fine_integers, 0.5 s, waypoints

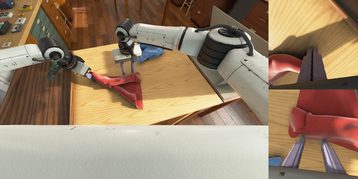R 536 37 30, 8 2 -100, -27 96 0, 42. L 492 251 25, 25 -12 -96, 45 89 0, 2. Base. Head 0 60. Camera 137 0 507, 50 0 -87, 0 -100 0
53572,3729,3009,-4201,30315,111,4232,49249,25058,2500,6651,27891,-869,178,0,0,0,14,10459

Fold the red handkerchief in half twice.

53605,3775,1164,-4223,30300,127,4232,49248,25068,2496,6636,27896,-867,0,1,-8,-1,14,10457
